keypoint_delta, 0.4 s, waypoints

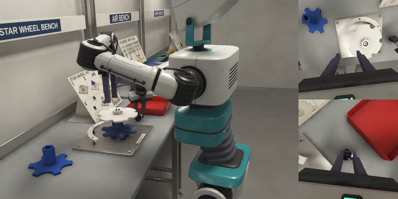R -80 599 1557, -12 94 30, 92 0 39, 32. L -183 382 1235, 0 100 -1, 28 1 96, 66. Base. Camera 629, -1 31 95, 100 3 0

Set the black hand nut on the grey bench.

R500501500468500486531500513 L500500500 B500500500
